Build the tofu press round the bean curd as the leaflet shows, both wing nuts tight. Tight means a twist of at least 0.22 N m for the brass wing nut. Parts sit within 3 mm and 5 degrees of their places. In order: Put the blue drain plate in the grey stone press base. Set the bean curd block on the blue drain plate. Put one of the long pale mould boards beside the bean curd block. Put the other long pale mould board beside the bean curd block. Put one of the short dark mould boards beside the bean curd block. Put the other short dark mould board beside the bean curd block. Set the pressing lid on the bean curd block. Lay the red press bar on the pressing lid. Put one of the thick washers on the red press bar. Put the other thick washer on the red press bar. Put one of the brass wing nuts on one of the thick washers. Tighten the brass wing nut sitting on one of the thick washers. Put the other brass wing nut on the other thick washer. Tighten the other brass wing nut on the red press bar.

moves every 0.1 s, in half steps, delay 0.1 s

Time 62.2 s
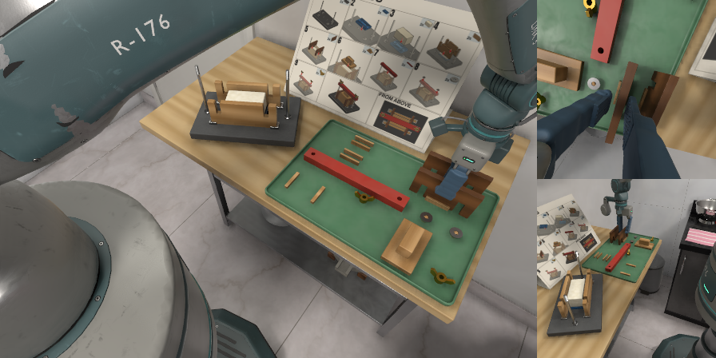C553 R584637347499600500562501579024e520508318

hold
hold
R496496501
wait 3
R495498497502500499496
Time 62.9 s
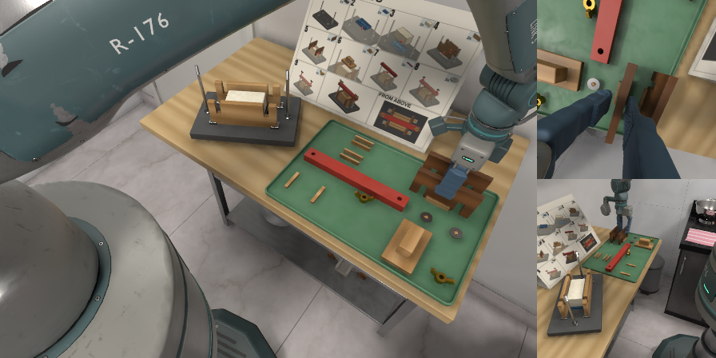C553 R584637347499600500562500579024e520508318

R493498495502500499492
R494496492
R495496494
hold
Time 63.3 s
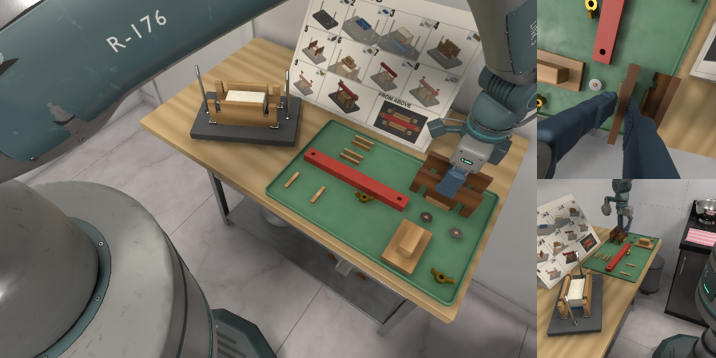C553 R583637346500600501562500579016e520506317

hold
R496496498500500500484
hold
hold
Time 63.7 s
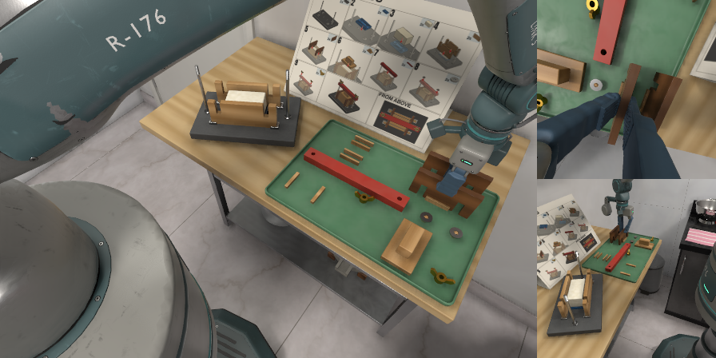C553 R583637346500600501562500579011e520506317

hold
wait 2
R496488498
R497476500
R497464500
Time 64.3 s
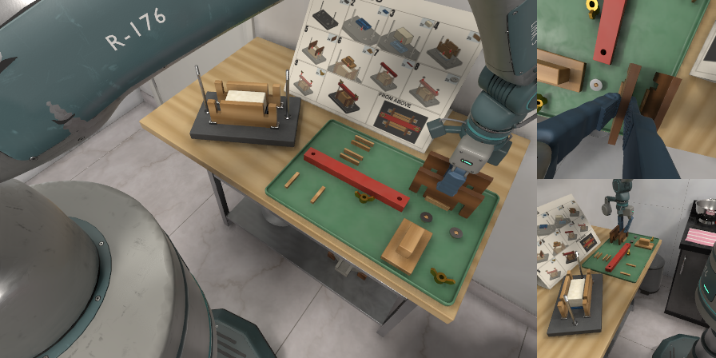C553 R583636346500600501562499579011e519505317

R497454500
R497442500
R496434501
R481432505500506500500
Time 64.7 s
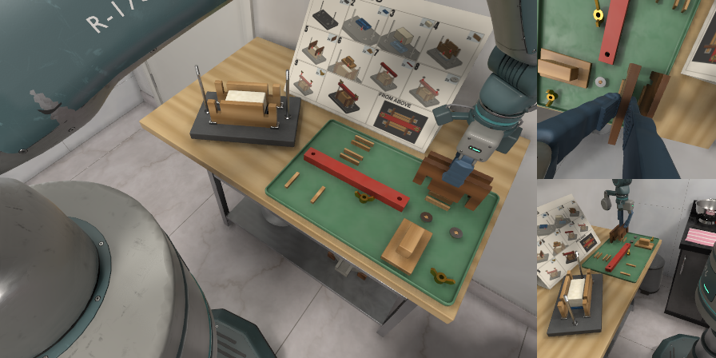C553 R583626346500600501562499579011e517497316

R463436508500510500500
R443454515500516500500
R429476521498520501500
R424488523499520501500
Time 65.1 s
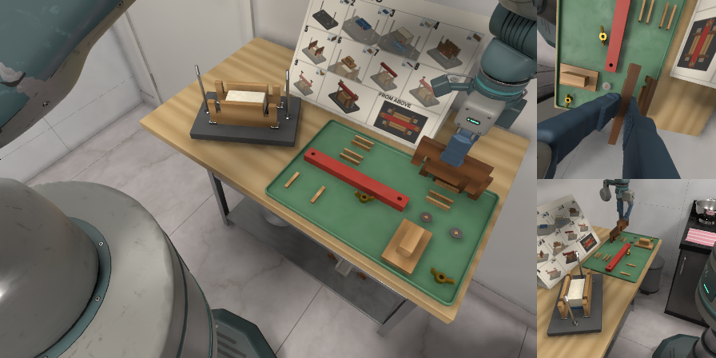C553 R574615349501600501569499573011e509485318

R422488524500520500500
R421488522500522500500
R422488522500522500500
R423488523502522501500
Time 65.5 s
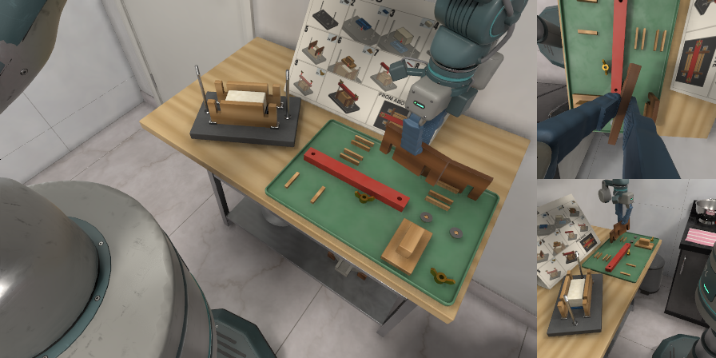C553 R558613354501600500580499561011e501477321

R422490522502522501500
R422490523500522500500
R423490523500520500500
R424492527500522500500
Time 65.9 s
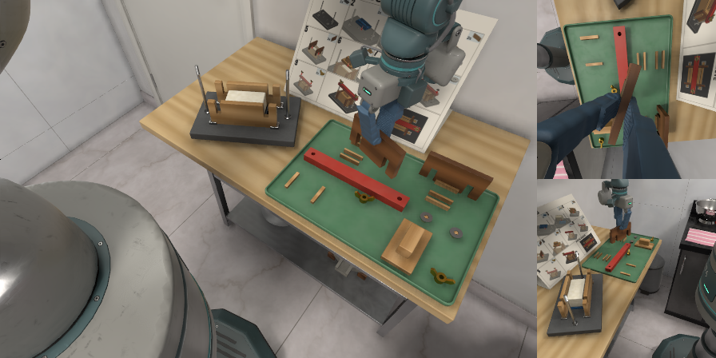C553 R542611359502600501588498547011e493470325

R426492528502522501500
R425494530502522501500
R425494531500524500500
R427496534500524500500
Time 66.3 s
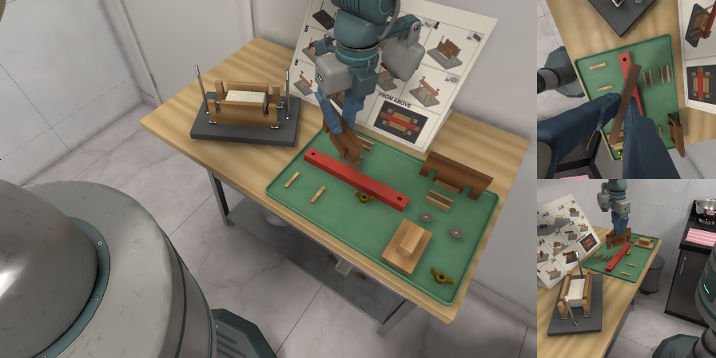C553 R526611366502600501595498531011e484466330

R429496535500524500500
R429498536500526502500
R427498536500526502500
R428498536502524502500
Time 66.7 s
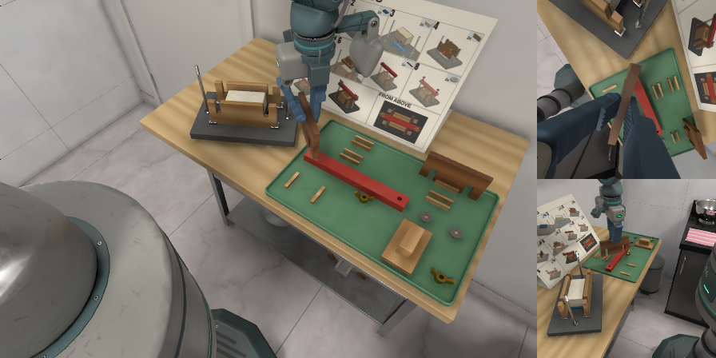C553 R511611374502600500599498512011e476465335

R428498535502524500500
R432496540500524500500
R440496548500522500500
R456498560500518502500
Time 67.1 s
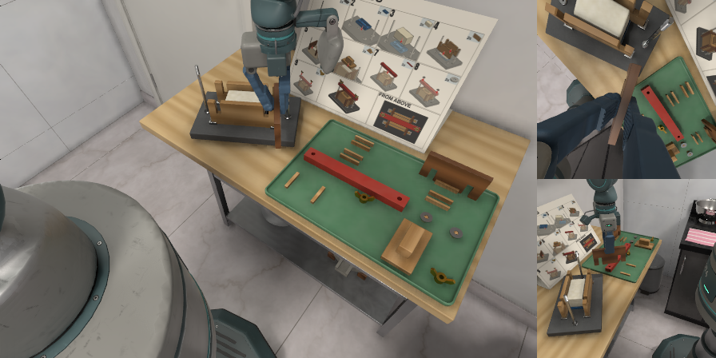C553 R496610382502600500600498494011e468465341

R475500568500514502500
R494498571502508502500
R503496568502504500500
R507498560
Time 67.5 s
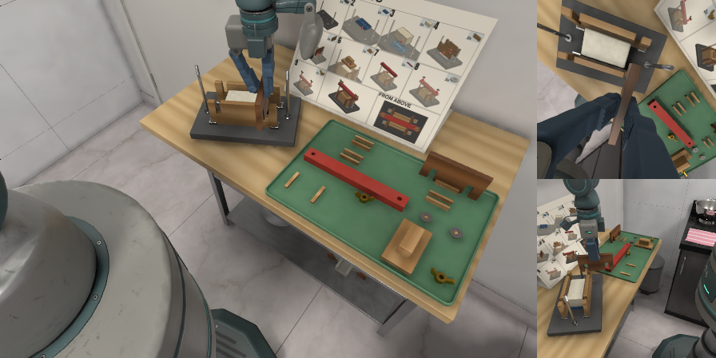C553 R492611397501600499599498485011e465470347

R508502551502502500500
R507504543
R505502534
R502502524
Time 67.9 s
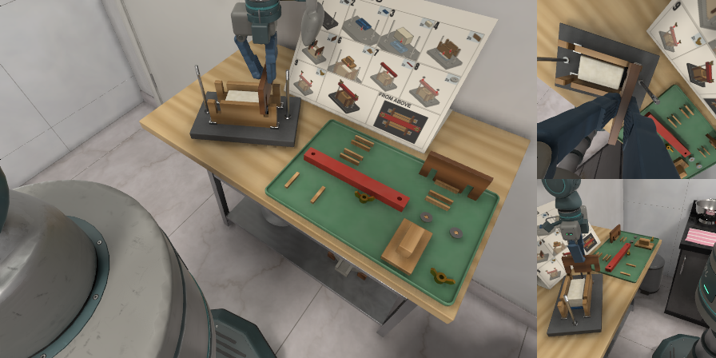C553 R494612408502600500599498484011e466475352

R501500518
R501498508
hold
hold
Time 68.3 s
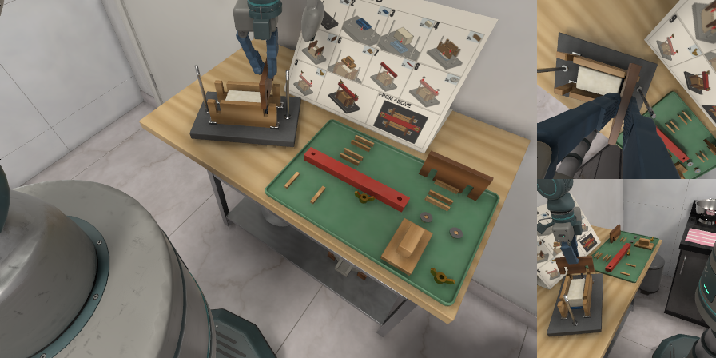C553 R494612412502600500599498484011e466477353

R500498498
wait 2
R499498496
R501498496
hold
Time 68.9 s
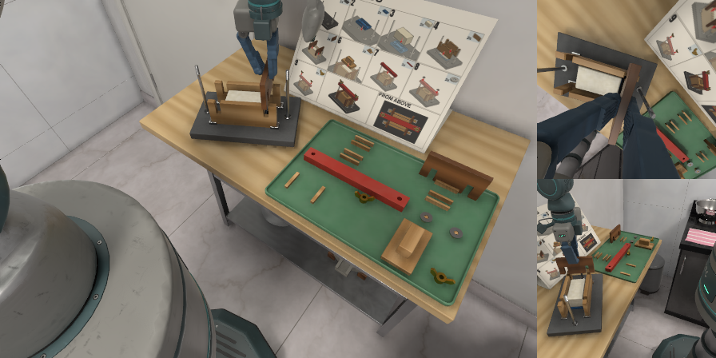C553 R494612411502600500599498484011e466477353

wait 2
R498500498
R496502499
R494504499500498500500
R496506499
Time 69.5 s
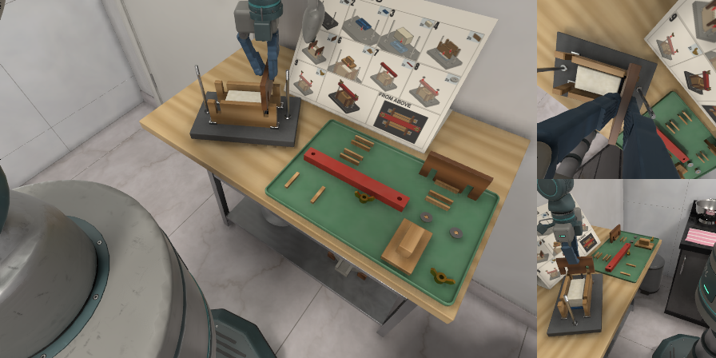C553 R494613411502600500599498484011e466478354

R498508498
R500508498
R500506498
R498506498
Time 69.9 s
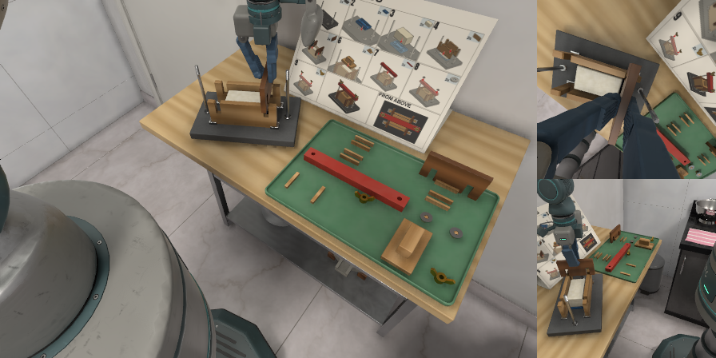C553 R494615411502600500599498485011e466479354

R498508498
R500510498
R500510498
R500508498
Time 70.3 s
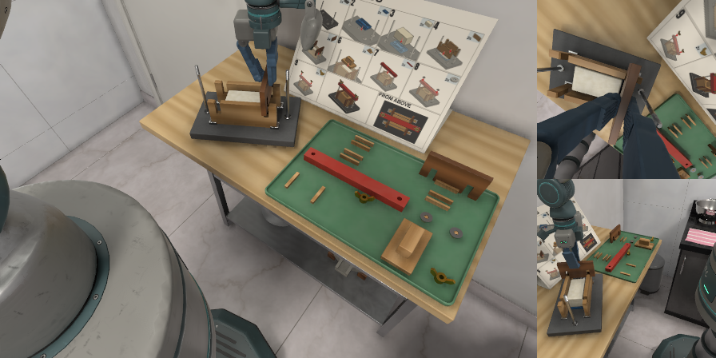C553 R494618412502600500599498485011e467481355

R500508498
R500508498
R500508498
R498508498
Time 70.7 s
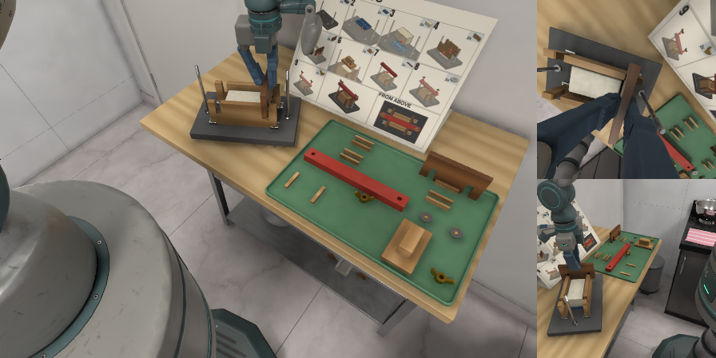C553 R494620412502600500599498485011e467482356

R498508498
R500508498
R500508498
R500510498
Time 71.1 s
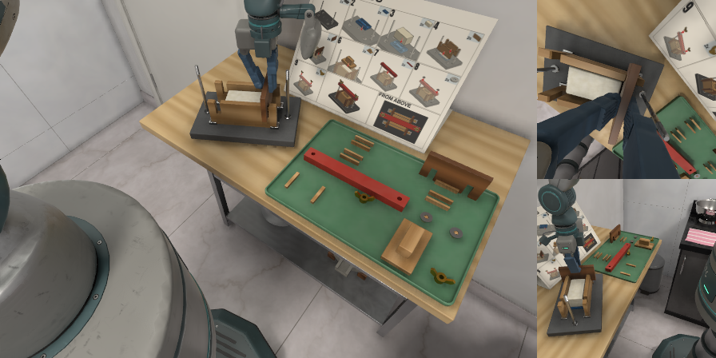C553 R494623412502600500599498485011e468484357

R498510498
R498510498
R498508498
R498508498
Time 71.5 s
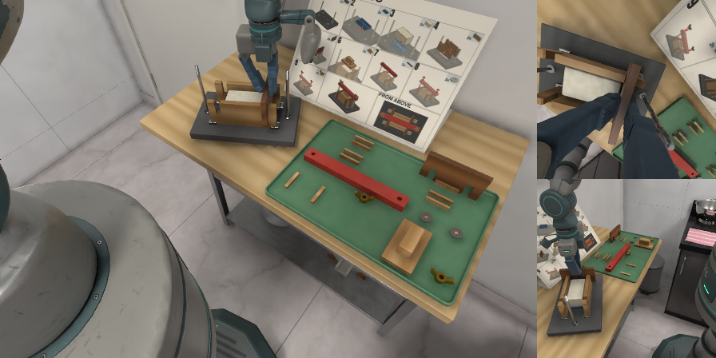C553 R494625412502600500599498485011e468486358

R500508498
R500508498
R500508498
R498508498
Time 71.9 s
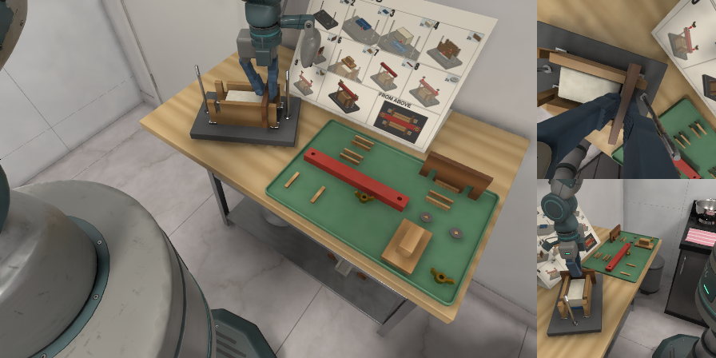C553 R494628411502600500599498485011e468487359

R498508498
R500508498
R500508498
R498508498
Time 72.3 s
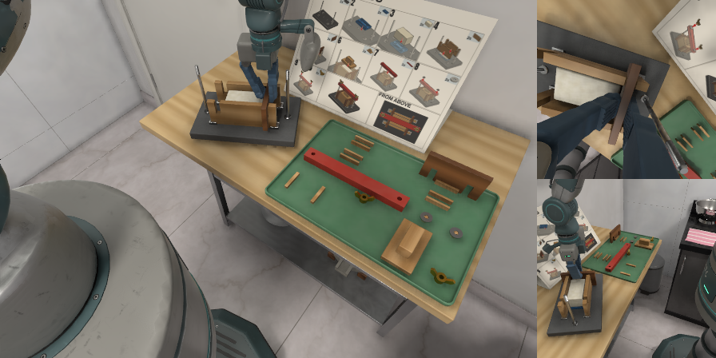C553 R494630412502600500599498485011e469489360

R498506498
hold
R500496498
hold
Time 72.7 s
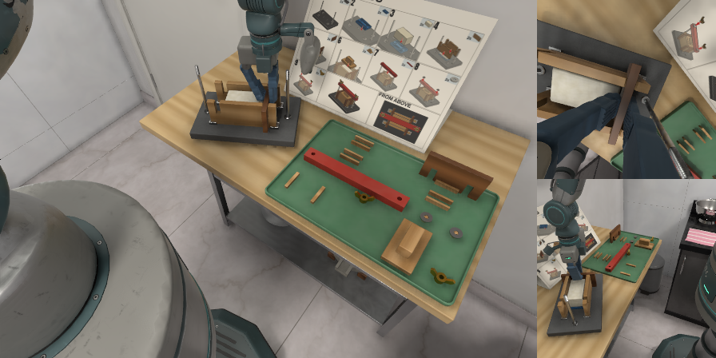C553 R494631412502600500599498485011e469490360

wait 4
R498498498500500500514
R498498498500500500507
hold
hold
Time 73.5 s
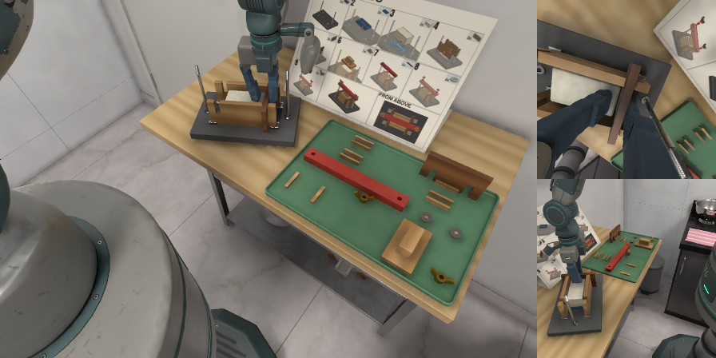C553 R494631412502600500599498485020e469490360

hold
hold
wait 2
R500490498
R502480498500500500503
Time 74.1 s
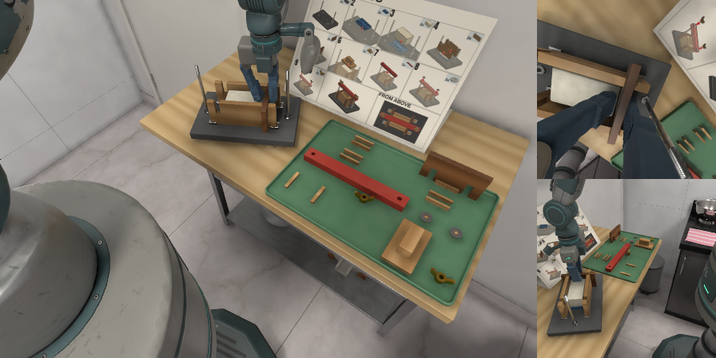C553 R494631412502600500599498485018e469489360

R502466498
R501458496500500500504
R499450494
R498446488
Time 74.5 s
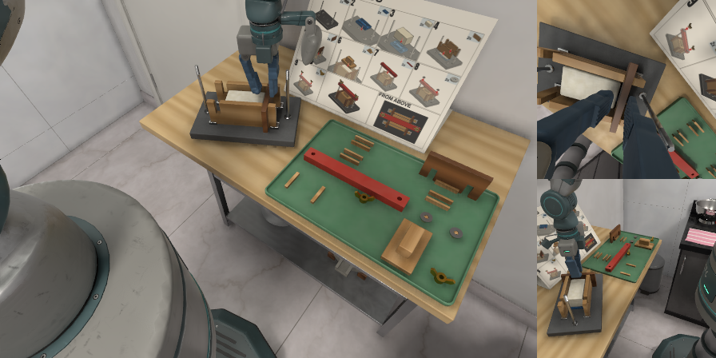C553 R494623411502600500599498485022e468483357

R494456462500498500500
R494470434500494502500
R495484416500490502500
R504490413500488502505
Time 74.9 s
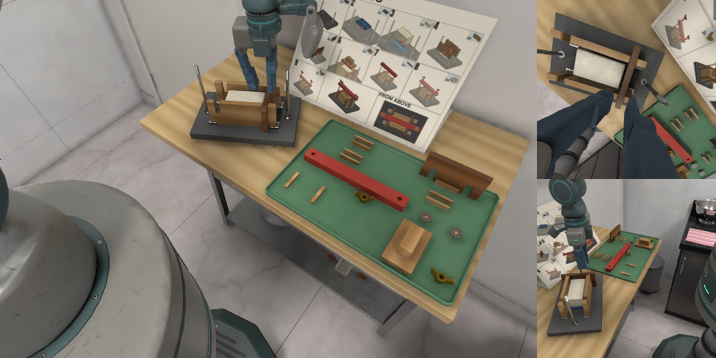C553 R493616399501600501599499489022e467473349

R525496417498482502500
R548498425498478502500
R565500439498474500497
R574502448498470500500
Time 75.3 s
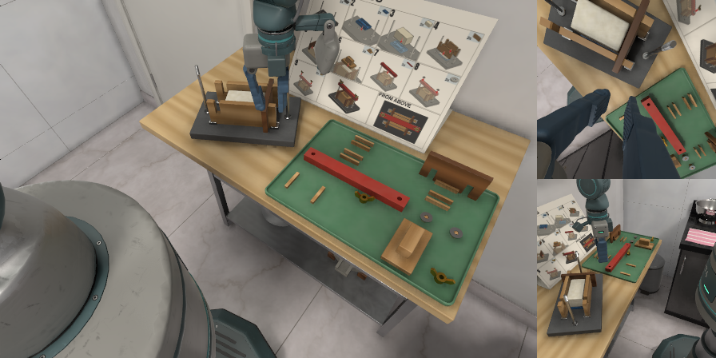C553 R502616384500600501600500505027e474470342

R576502451500470500500
R576500452500470500500
R577498452500470498500
R576500453498470498500
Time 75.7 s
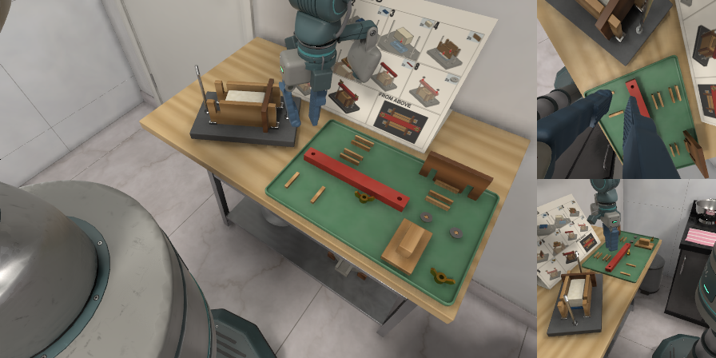C553 R519616373499600501596501527024e485471335

R574500450499470498500
R574500451501470498500
R575500453501472498500
R579500456498472499500
